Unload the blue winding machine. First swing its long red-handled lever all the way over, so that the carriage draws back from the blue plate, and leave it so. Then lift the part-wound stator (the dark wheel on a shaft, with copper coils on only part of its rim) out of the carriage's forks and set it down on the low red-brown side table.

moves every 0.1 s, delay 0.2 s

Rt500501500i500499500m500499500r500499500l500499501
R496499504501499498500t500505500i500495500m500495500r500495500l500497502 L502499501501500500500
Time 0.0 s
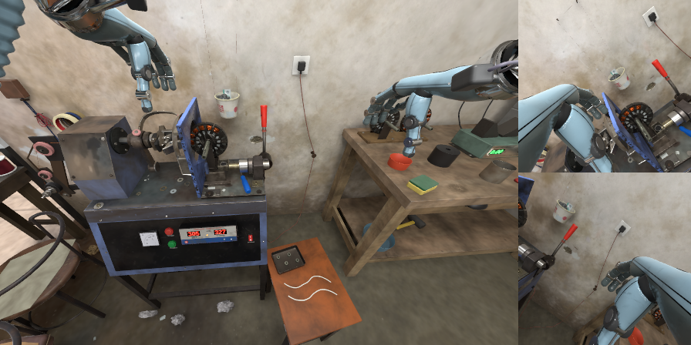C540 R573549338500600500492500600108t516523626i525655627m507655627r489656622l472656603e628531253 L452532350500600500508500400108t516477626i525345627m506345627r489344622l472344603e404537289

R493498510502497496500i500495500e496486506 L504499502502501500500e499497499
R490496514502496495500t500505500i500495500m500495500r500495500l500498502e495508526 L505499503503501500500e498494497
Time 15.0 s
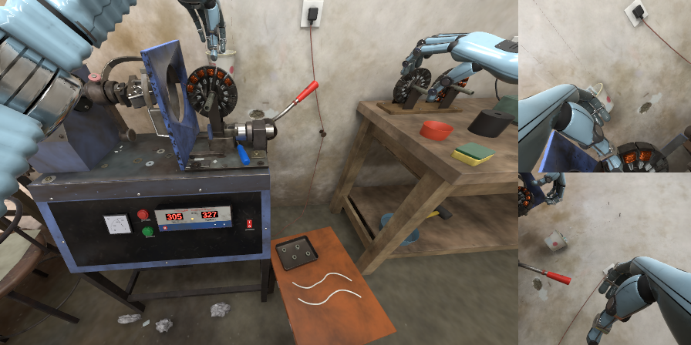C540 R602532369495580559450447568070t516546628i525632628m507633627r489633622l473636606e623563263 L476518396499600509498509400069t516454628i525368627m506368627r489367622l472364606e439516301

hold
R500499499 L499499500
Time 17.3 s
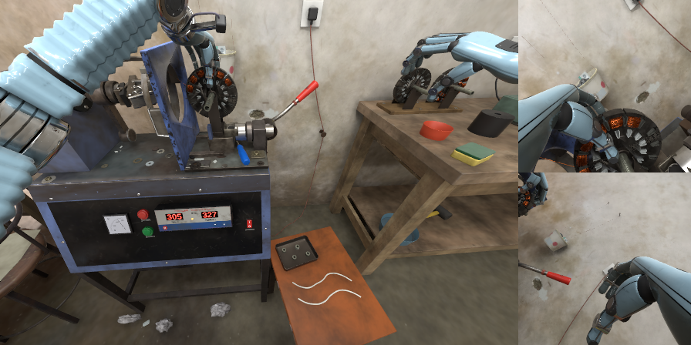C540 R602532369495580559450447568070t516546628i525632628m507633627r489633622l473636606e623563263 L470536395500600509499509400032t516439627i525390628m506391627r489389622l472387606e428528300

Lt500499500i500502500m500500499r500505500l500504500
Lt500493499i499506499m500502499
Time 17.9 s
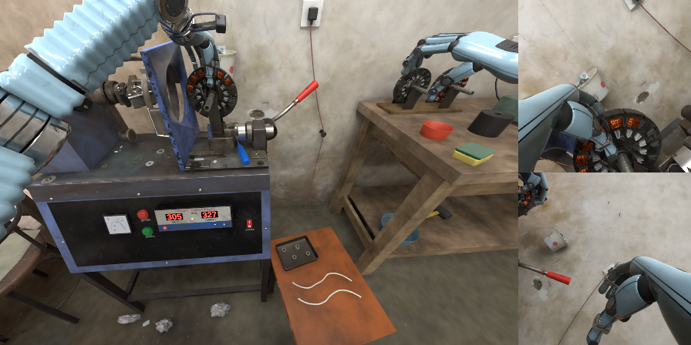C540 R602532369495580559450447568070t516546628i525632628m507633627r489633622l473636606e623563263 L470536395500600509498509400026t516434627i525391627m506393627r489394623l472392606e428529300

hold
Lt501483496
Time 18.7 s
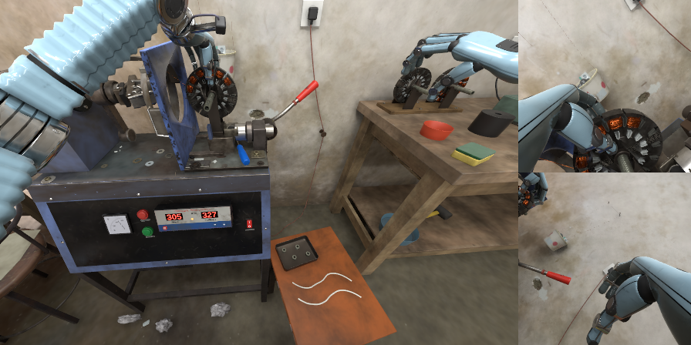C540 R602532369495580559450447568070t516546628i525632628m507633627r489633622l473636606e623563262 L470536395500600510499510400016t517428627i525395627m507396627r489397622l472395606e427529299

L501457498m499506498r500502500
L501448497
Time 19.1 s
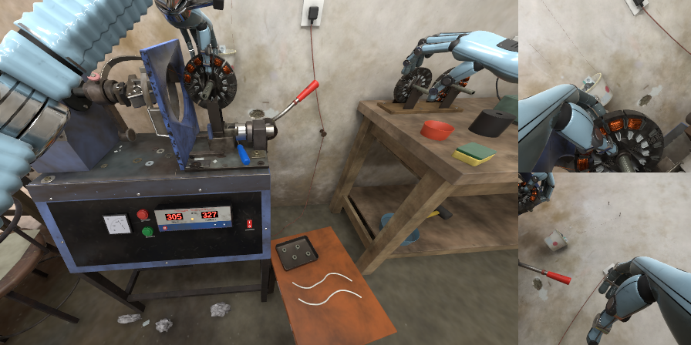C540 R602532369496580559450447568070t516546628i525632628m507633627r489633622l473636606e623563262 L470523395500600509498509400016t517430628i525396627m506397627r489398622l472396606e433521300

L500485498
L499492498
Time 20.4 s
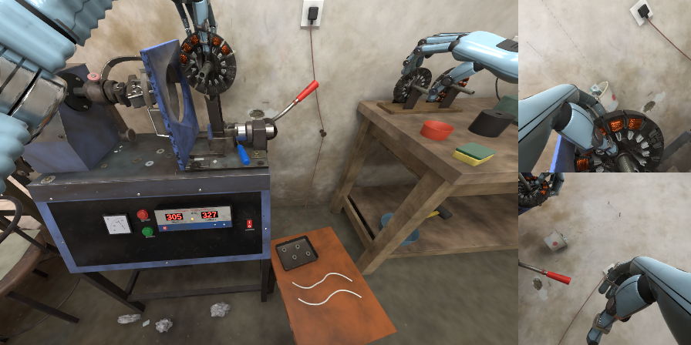C540 R602532369495580559450447568070t516546628i525632628m507633627r489633622l473636606e623563262 L471516394500600509498509400016t517430628i525396627m506398627r489398622l472397606e435516299

L545492495496503501500
L555492491496504501500
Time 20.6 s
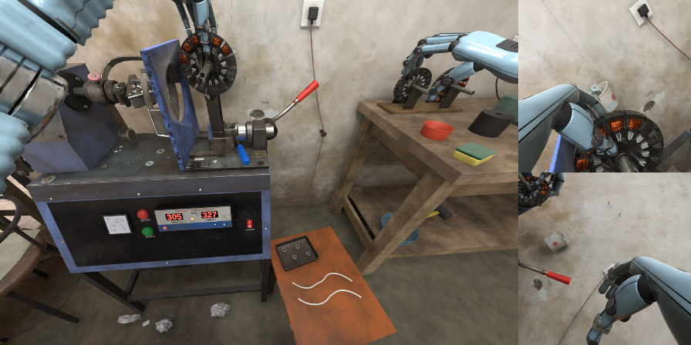C540 R602532369496580559450447568070t516546628i525632628m507633627r489633622l473636606e624563262 L475517394499600508498508400016t516430628i525397627m506397627r489398622l472397606e440514300

L557497483495505501500
L552503475494506502500
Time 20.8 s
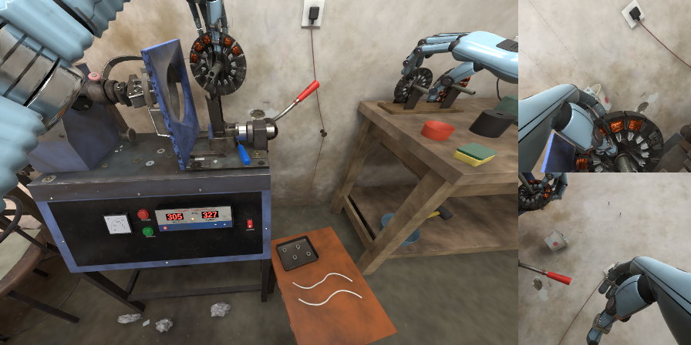C540 R602532369496580559450447568070t516546628i525632628m507633627r489633622l473636606e623563262 L484516394499600505495504400016t516430628i525397627m506397627r489398622l472397606e448512301

L543512468493506502500
L535517464493506502500
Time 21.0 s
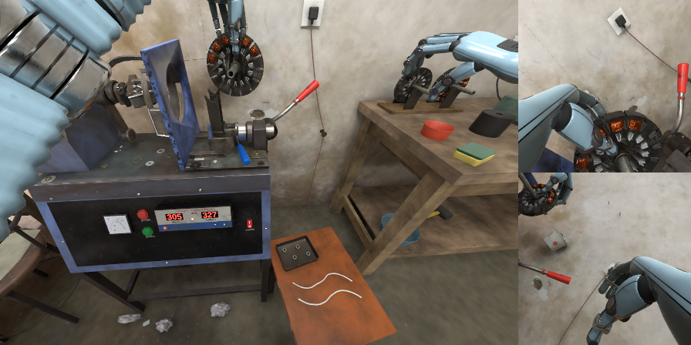C540 R602532369496580559450447568070t516546628i525632628m507633627r489633622l473636606e623563262 L496518390498600501491500400016t516430628i525397627m506397627r489398622l472397606e453512302

Re500499501 L530521461492506502500e496512503
L529521459492507502500e499508502
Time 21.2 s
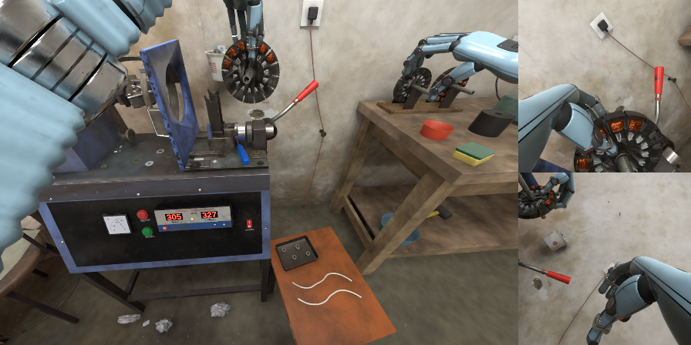C540 R602532369496580559450447568070t516546628i525632628m507633627r489633622l473636606e623563262 L503521385497600497487497401016t516430628i525396627m506397627r489398622l472397606e454513302

L529521459491507502500e503508502
L529520459491506502500e507508502
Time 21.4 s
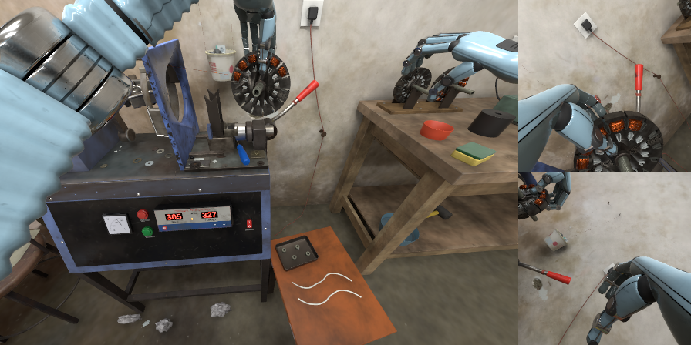C540 R602532369495580559450447568070t516546628i525632628m507633627r489633622l473636606e623563262 L509526377495600493483492402016t516430628i525396627m506397627r489398622l472397606e453516303

L529522459491506502500e508509502
L529521459492506502500
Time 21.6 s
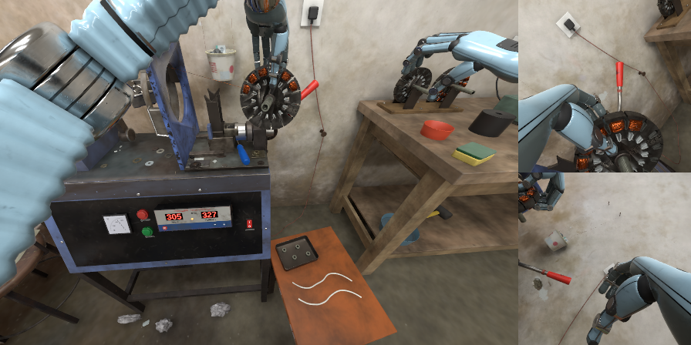C540 R602531369495580559450447568070t516546628i525632628m507633627r489633622l473636606e623562262 L516532368493599488478487403016t516430628i525396627m506397627r489398622l472397606e452518304

L528522459491506502500
L528521460491506502500
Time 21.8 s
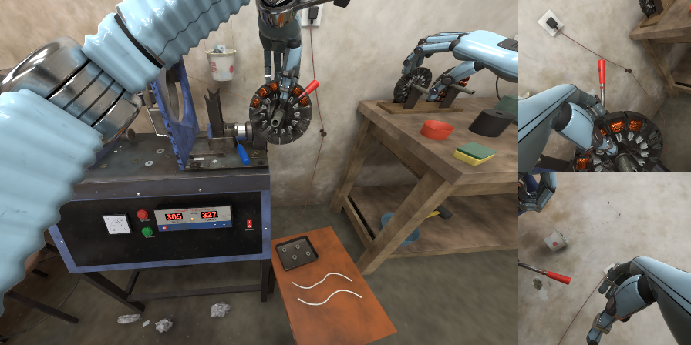C540 R602531369495580559450447568070t516546628i525632628m507633627r489633622l473636606e623562262 L523539357491598482472480406016t516430628i525396627m506397627r489398622l472397606e454522305

L528522459491506502500
L528522458491506502500e513507500
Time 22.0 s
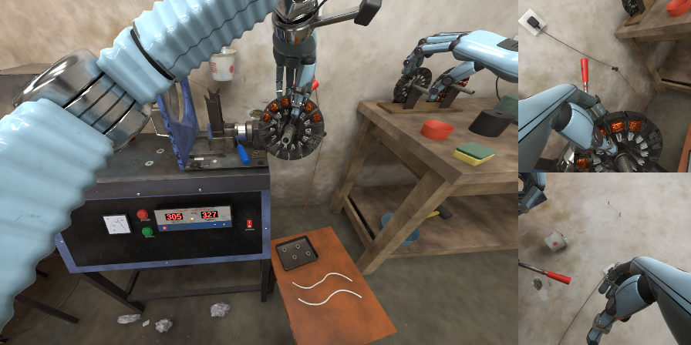C540 R602531369495580559450447568070t516546628i525632628m507633627r489633622l473636606e623562262 L529545349489597477468474409016t516430628i525396628m506397627r489398622l472397606e457525305

L527523459491507502500e512502499
L527523461491507502500e515505499
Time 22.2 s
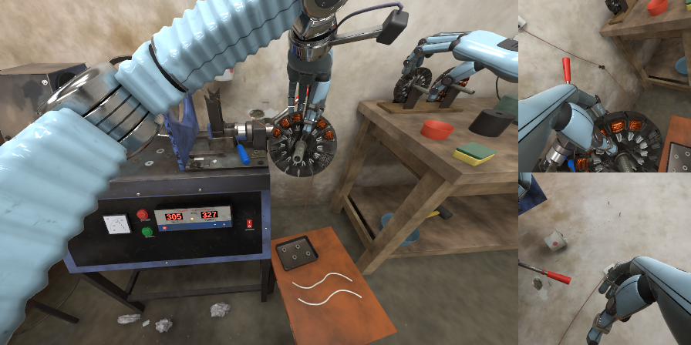C540 R602531369495580559450447568070t516546628i525632628m507633627r489633622l473636606e623562262 L534549342487595473466470411016t516429628i525396627m506397627r489398622l472397606e459527306

L527525462491506502500e520511500
L526527463491506502500e521515500
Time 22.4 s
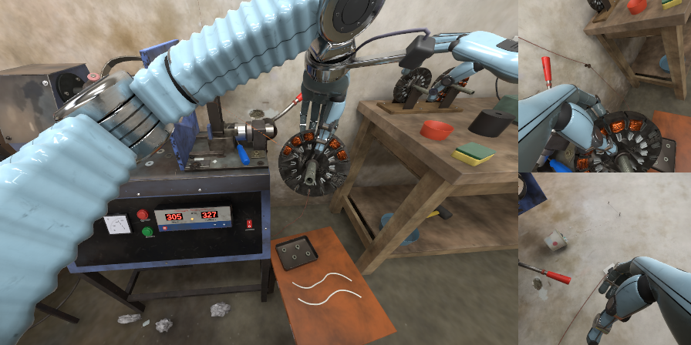C540 R602532369495580559450447568070t516546628i525632628m507633627r489633622l473636606e623563262 L540556333484594469461465415016t516429628i525396628m506397627r489398622l472397606e461528306

L525529464491506502500e520515499
L524531466492507502500e517505497
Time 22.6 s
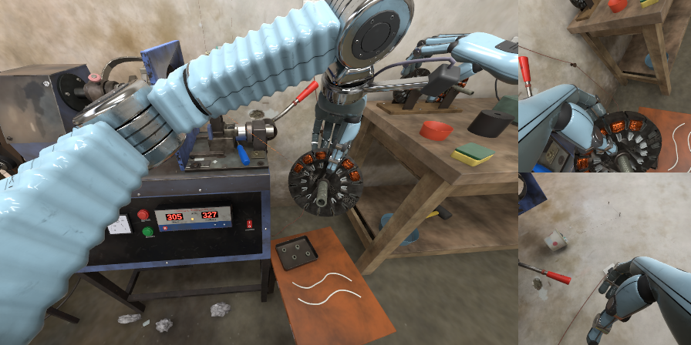C540 R602532369495580559450447568070t516546628i525632628m507633627r489633622l473636606e623563262 L547564323481591463457458420016t516429628i525396628m506397627r489398622l472397606e468533306

L522535468492507502500e514499497
L519538471491506502500e515507497
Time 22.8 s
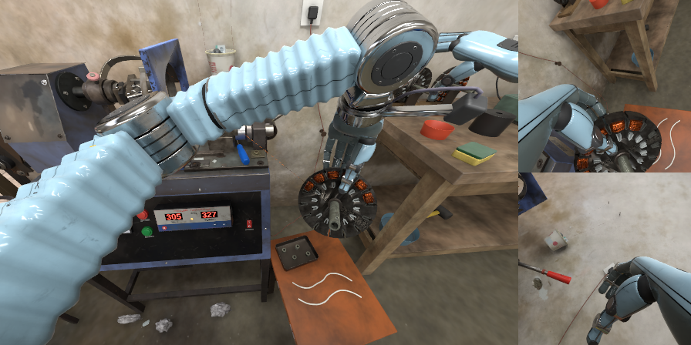C540 R602531369495580559450447568070t516546628i525632628m507633627r489633622l473636606e623562262 L551569317478589460454454424016t516429628i525396628m506396627r489398622l472397606e470534306

L517542475491506502500e516519497
L516543478491507502500e516525496
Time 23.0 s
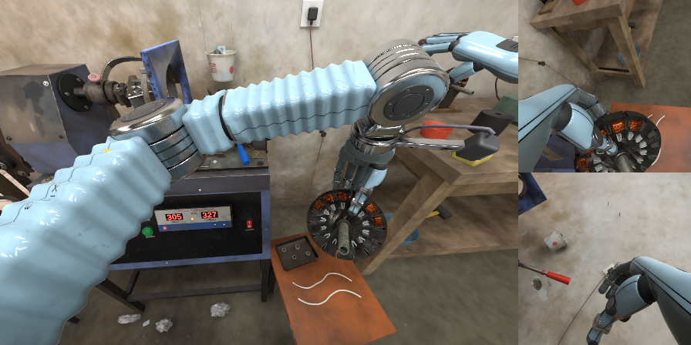C540 R602532369495580559450447568070t516546628i525632628m507633627r489633622l473636606e623563263 L556581308474586456450449430016t517429628i525395628m506396627r489398622l472397606e474537305

L514544479491507502500e515528495
L512545481492506502500e514530493
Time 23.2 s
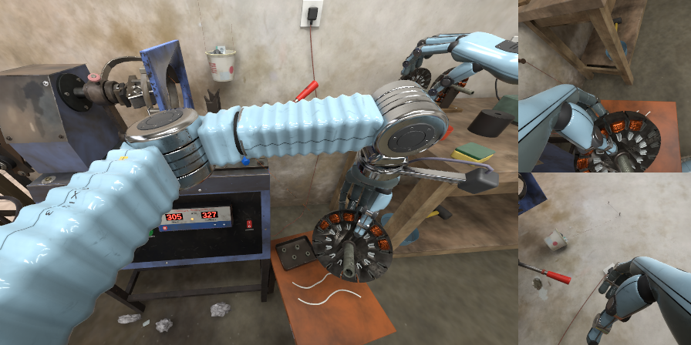C540 R602532369495580559450447568070t516546628i525632628m507633627r489633622l473636606e623563262 L559589304471583452448445435016t517429628i525395628m506396627r489398622l472397606e476539305

L509547485492506502500e512530492
L506548487492506502500e510530491
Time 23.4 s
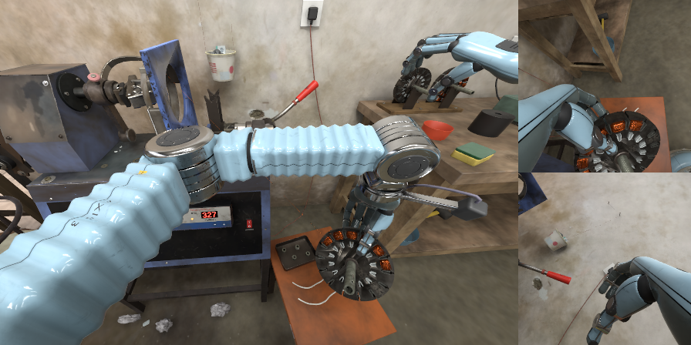C540 R602532369495580559450447568070t516546628i525632628m507633627r489633622l473636606e623563262 L562599300467580449445440441017t517429627i525395628m506396627r489397622l472398606e479546304

L504550490492506502500e510527491
L503550491492506502500e511518491
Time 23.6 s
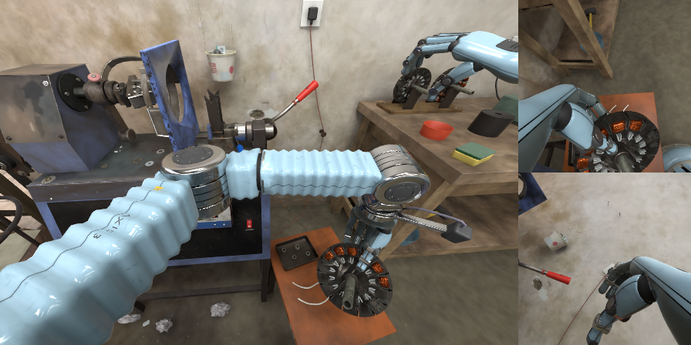C540 R602532369495580559450447568070t516546628i525632628m507633627r489633622l473636606e623563262 L564610296464576447444436447017t517429627i525395628m506396627r489397622l472398606e482553302

L502548492493506502500e514507492
L502544493493505502500e516503491
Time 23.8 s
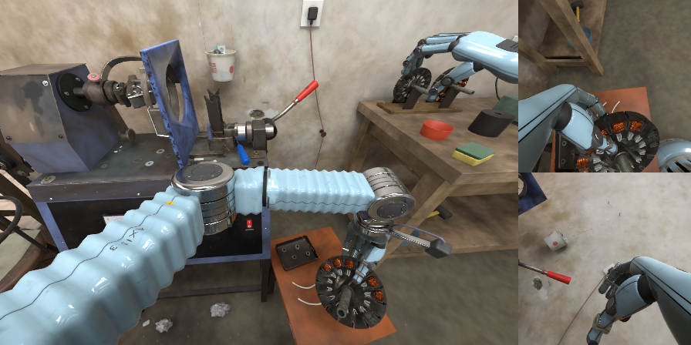C540 R602532369496580559450447568070t516546628i525632628m507633627r489633622l473636606e623563262 L565622294460573444442433454017t517429627i525395628m506396627r489397622l472398606e484559300

L502536495495503501500e515509490
L502526497496502501500e511513489
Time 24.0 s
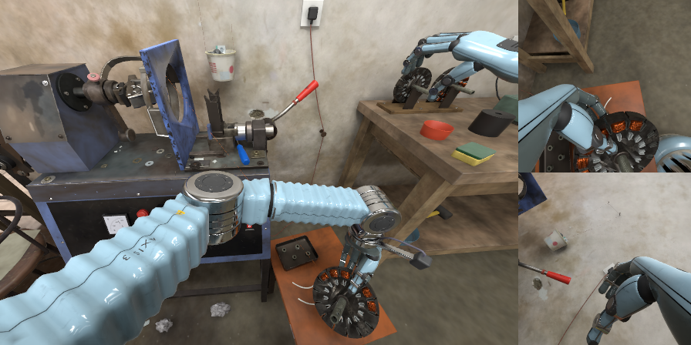C540 R602532369496580559450447568070t516546628i525632628m507633627r489633622l473636606e623563262 L565636291455569443441429462017t517429627i525395628m506396627r489397622l472398606e489562297

L501512498e507509493
Le503502498
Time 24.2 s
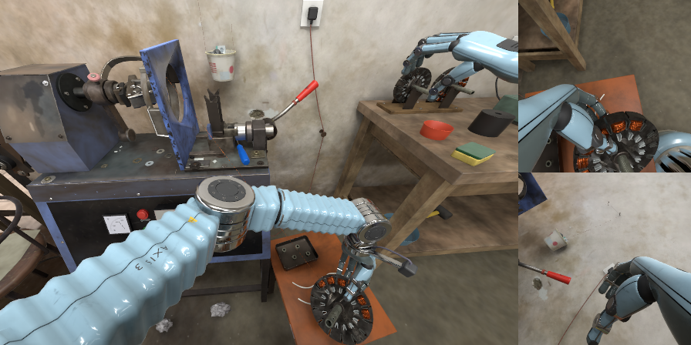C540 R602532369496580559450447568070t516546628i525632628m507633627r489633622l473636606e623563262 L565643291454567441440428465017t517429627i525395628m506396627r489397622l472398606e491564296

hold
hold
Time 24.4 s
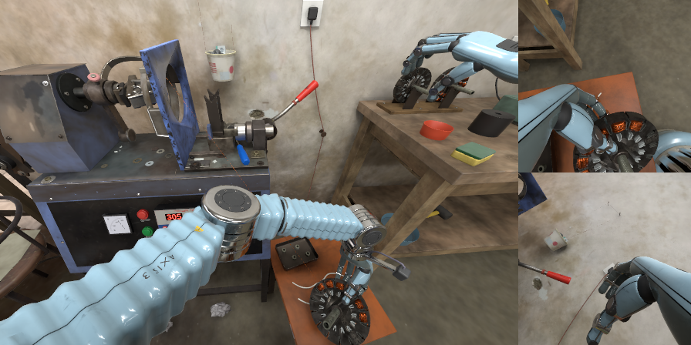C540 R602532369495580559450447568070t516546628i525632628m507633627r489633622l473636606e623563262 L566647290453566441440427467017t517428627i525394628m506396627r489397622l472398606e492566294

L499506501498502500500
L498516501497503500500
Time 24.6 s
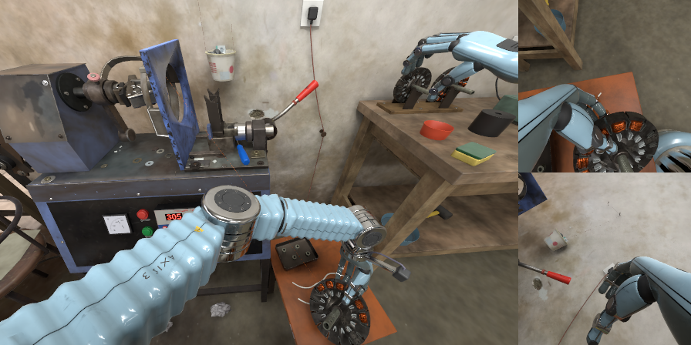C540 R602532369495580559450447568070t516546628i525632628m507633627r489633622l473636606e623563262 L566647290453566441440428466017t517428627i525394628m506396627r489397622l472398606e492566294

L497518500
L498514499498501501500
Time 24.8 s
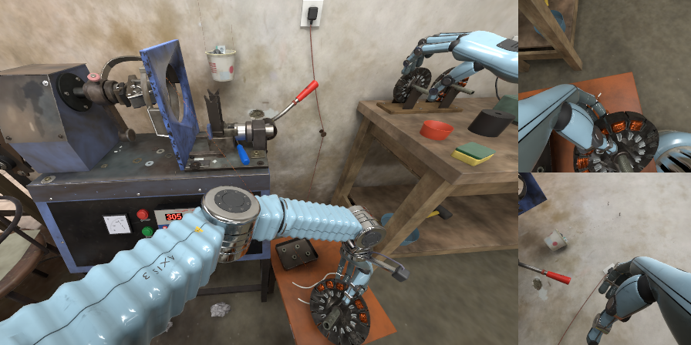C540 R602532369495580559450447568070t516546628i525632628m507633627r489633622l473636606e623563262 L565650291453566442439428468017t517428627i525394628m506395627r489397622l472398606e493569293

L499511499498501501500
L500507499
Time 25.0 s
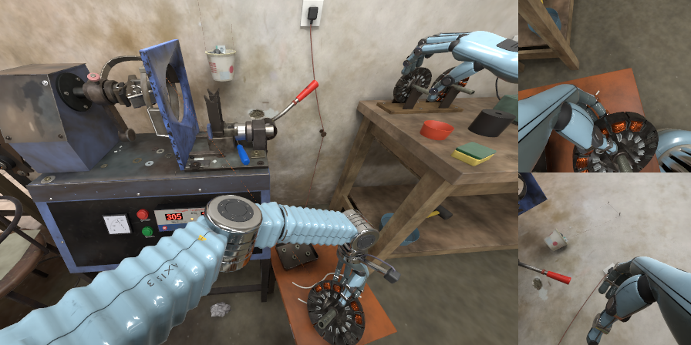C540 R602532369495580559450447568070t516546628i525632628m507633627r489633622l473636606e623563262 L565654291452565441438427469017t517428627i525394628m506396627r489397622l472398606e493572291

L500502499
hold
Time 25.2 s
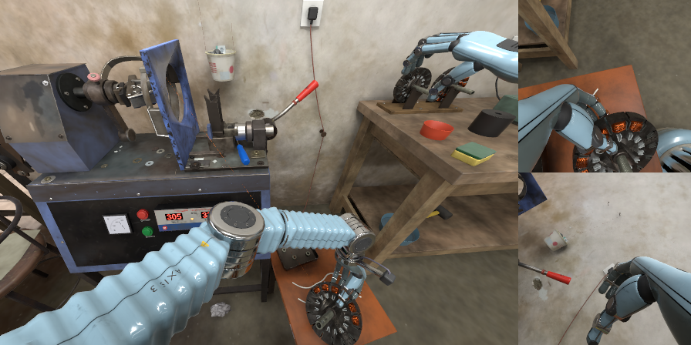C540 R602532369495580559450447568070t516546628i525632628m507633627r489633622l473636606e623563262 L565656291452565441438427470017t517428627i525394628m506396627r489397622l472398606e494573290

hold
L498501498t500489498i499510498m500505499r500502500l500501500
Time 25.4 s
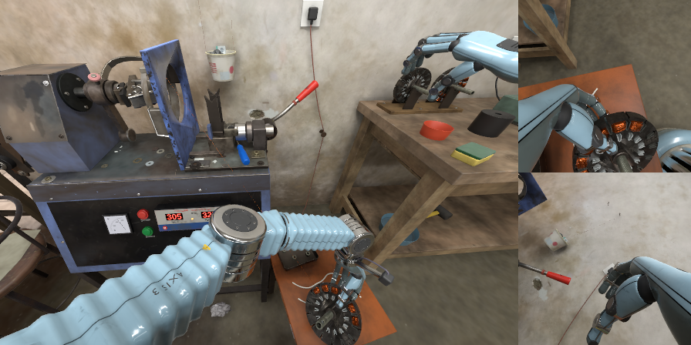C540 R602531369495580559450447568070t516546628i525632628m507633627r489633622l473636606e623563263 L565657291452565441438427470017t517428627i525395628m506396627r489397622l472398606e495573290

L497500498t500496500i500503500m500502500r500501500l500501500
Lt500501499i500499500m500499500r500499500l500499500
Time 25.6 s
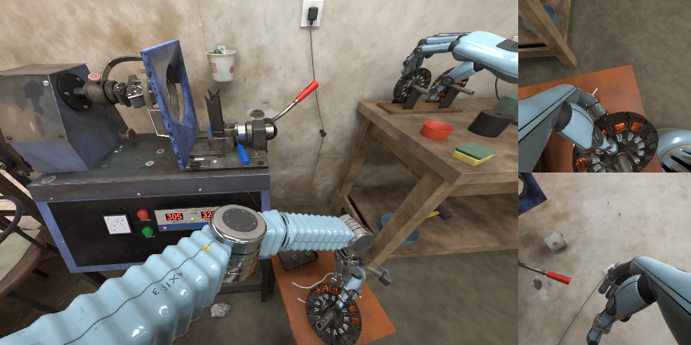C540 R602532369495580559450447568070t516546628i525632628m507633627r489633622l473636606e623563263 L565657291452565441438427470017t517429628i525395628m506396627r489398622l472398606e494573290

L496500498t500503499i500497500m500497500r500497500l500496500
L497499498t500504500i500496499m500495499r500495500l500495500
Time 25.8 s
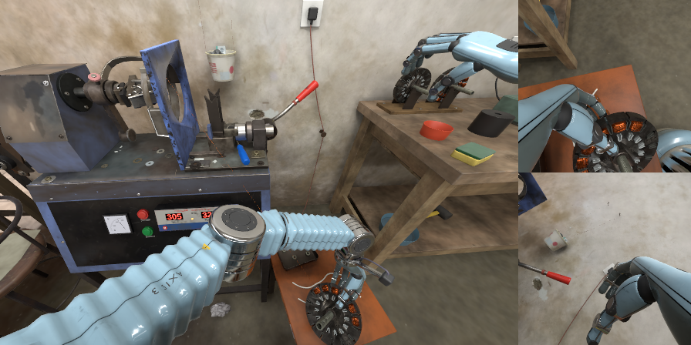C540 R602532369495580559450447568070t516546628i525632628m507633627r489633622l473636606e623563263 L565657291452565441438427470019t517430629i525393628m506395627r489397622l472398606e494573290

L498498499500500500500t499515499i500484499m500485500r500483500l500482500
L499497501t500519500i500472498m500473499r500474500l499473501
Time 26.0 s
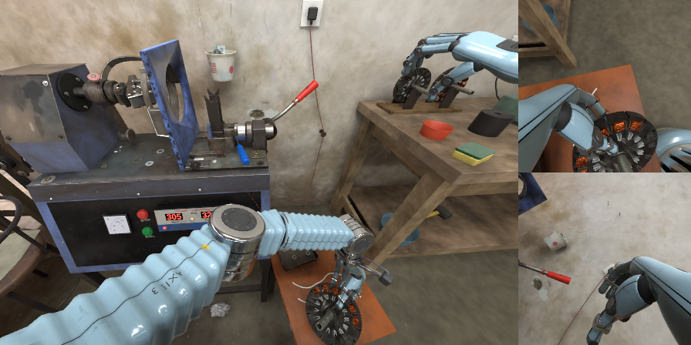C540 R602532369495580559450447568070t516546628i525632628m507633627r489633622l473636606e623563263 L565657290452565441438427471022t517431628i525391628m506393627r489395622l472396606e494573290

L501496503t500515501i499478499m500480501r500479500l501478500
L508490506t499510501i500491500m501489500r500488500l501488499
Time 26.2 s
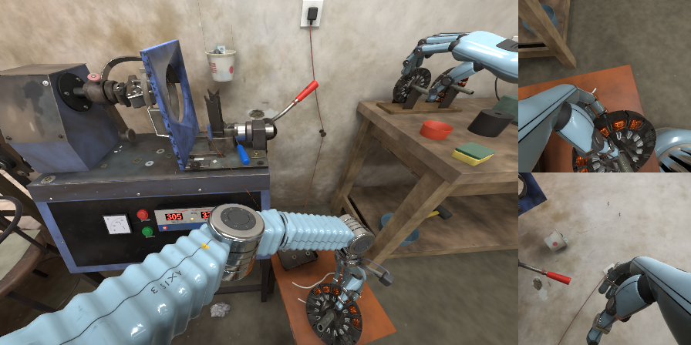C540 R602532369495580559450447568070t516546628i525632628m507633627r489633622l473636606e623563263 L565656291452565441438427471049t517443628i525376628m506378627r489379623l472379608e494573291

L514481510t499506499i500501500m501499500l500494499
L515471510t500502498
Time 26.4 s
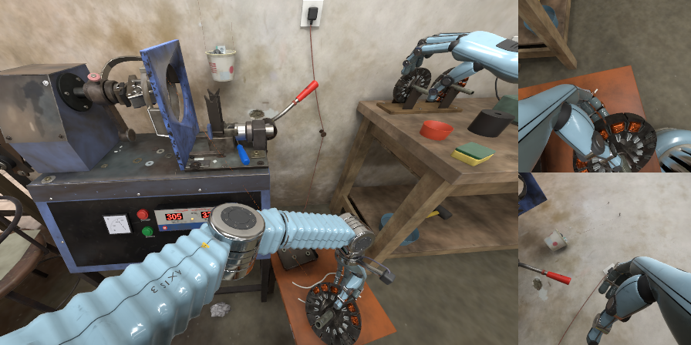C540 R602532369495580559450447568070t516546628i525632628m507633627r489633622l473636606e623563263 L566654292452565441438427471069t517452630i525365627m506368628r489369623l473368607e496572290

L512464508i500502500e511478503
L507460504e502474509
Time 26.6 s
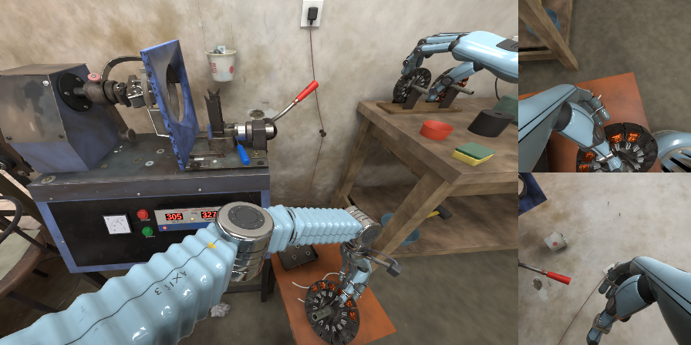C540 R602532369495580559450447568070t516546628i525632628m507633627r489633622l473636606e623563263 L569650294452565441438427471071t516454629i525367627m507368627r489367623l473366607e498571289

L502459501e496472513
L500466500e496474511
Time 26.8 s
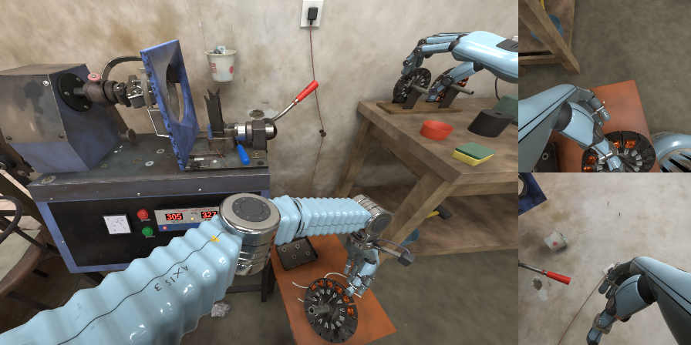C540 R602532369495580560450447568070t516546628i525632628m507633627r489633622l473636606e623563263 L571640295452565441438427470070t516454628i525368627m507368627r489367623l472365607e500563291

L499475500e498481507
L499486500
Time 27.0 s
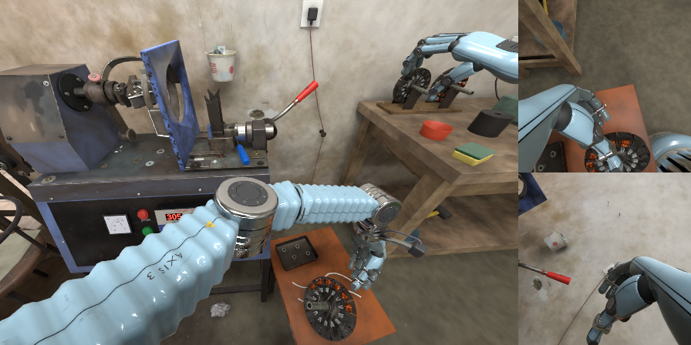C540 R602532369495580559450447568070t516546628i525632628m507633627r489633622l473636606e623563263 L572634295452565441438427470070t516454628i525368627m507368627r489367623l472365607e499560293

hold
hold
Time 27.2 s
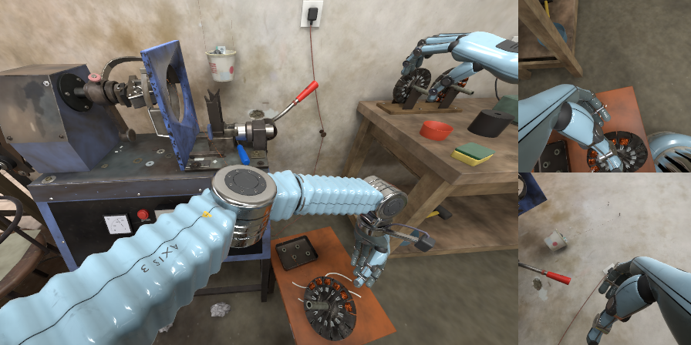C540 R602532369495580559450447568070t516546628i525632628m507633627r489633622l473636606e623563263 L571629296452565441438427470070t516454628i525368627m507368627r489367623l472365607e498555295

hold
hold
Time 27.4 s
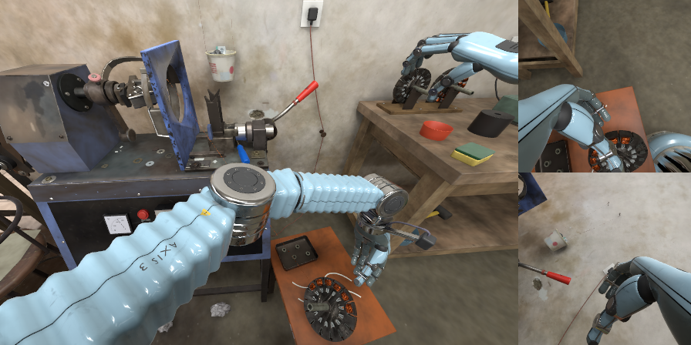C540 R602532369495580559450447568070t516546628i525632628m507633627r489633622l473636606e623563263 L571629296452565441438427470070t516454628i525368627m507368627r489367623l472365607e498555295

hold
L500500501
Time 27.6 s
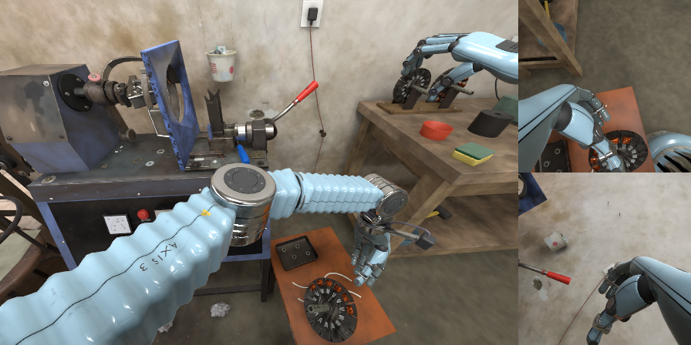C540 R602532369495580559450447568070t516546628i525632628m507633627r489633622l473636606e623563263 L571629296452565441438427471070t516454628i525368627m507368627r489367623l472365607e498555295

L499501501
hold
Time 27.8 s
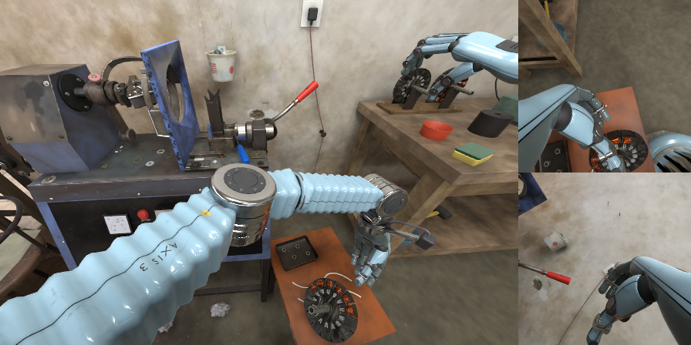C540 R602532369495580559450447568070t516546628i525632628m507633627r489633622l473636606e623563263 L571629296452565441438427471070t516454628i525368627m507368627r489367623l472365607e498555295

hold
L500499500
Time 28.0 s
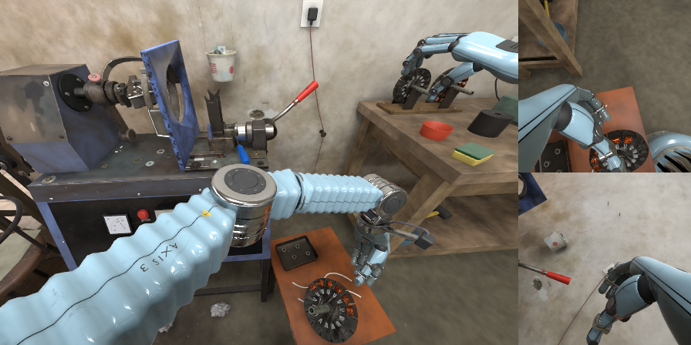C540 R602532369495580559450447568070t516546628i525632628m507633627r489633622l473636606e623563263 L571629296452565441438427471070t516454628i525368627m507368627r489367623l472365607e498555295

hold
hold
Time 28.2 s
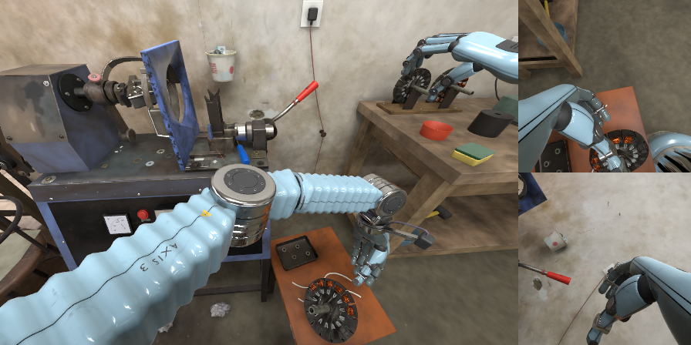C540 R602532369495580559450447568070t516546628i525632628m507633627r489633622l473636606e623563263 L571629296452565441438427471070t516454628i525368627m507368627r489367623l472365607e498555295

hold
hold
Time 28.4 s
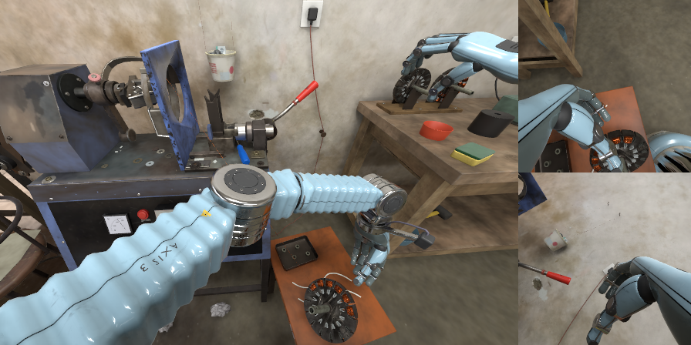C540 R602532369495580559450447568070t516546628i525632628m507633627r489633622l473636606e623563263 L571629296452565441438427471070t516454628i525368627m507368627r489367623l472365607e498555295

hold
hold
